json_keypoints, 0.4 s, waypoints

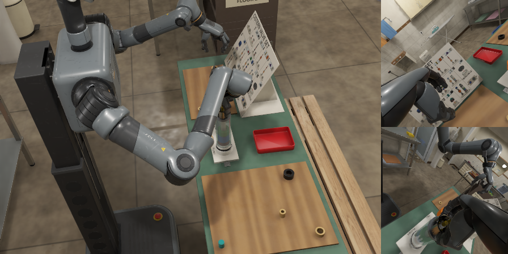R 480 -9 224, 0 -1 -100, -26 97 -1, 40, tips 15 18 123, 26 74 124, 6 74 124, -13 40 60. L 515 334 252, 0 0 -100, -98 19 0, 50, tips 17 -13 124, 27 -80 125, 6 -80 125, -13 -41 66. Base. Camera 283 -1166 1310, 4 71 -70, 99 -14 -8
{"right": {"points": [480.0, -7.6, 343.8, 488.0, -38.0, 224.2, 472.7, 19.8, 223.5], "thumb": [15.4, 17.8, 123.3], "index": [26.0, 74.3, 124.4], "middle": [5.6, 73.8, 124.3], "ring": [-13.2, 40.3, 60.2]}, "left": {"points": [514.3, 334.5, 372.3, 480.1, 340.7, 252.2, 549.2, 327.3, 252.4], "thumb": [16.7, -13.1, 123.9], "index": [26.6, -80.2, 124.6], "middle": [5.6, -79.9, 124.7], "ring": [-13.2, -40.7, 66.2]}, "base": [0.0, 0.0, 0.000]}

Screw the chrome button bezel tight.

{"right": {"points": [479.7, -7.9, 337.3, 474.2, -30.7, 217.5, 485.4, 12.7, 217.1], "thumb": [19.2, 46.8, 115.9], "index": [25.1, 58.9, 121.1], "middle": [5.6, 59.1, 119.9], "ring": [-13.2, 40.8, 58.5]}, "left": {"points": [514.8, 334.4, 372.1, 480.4, 340.7, 252.0, 549.7, 327.3, 252.2], "thumb": [16.7, -12.9, 123.9], "index": [26.3, -80.8, 124.5], "ring": [-13.3, -40.5, 65.7]}}
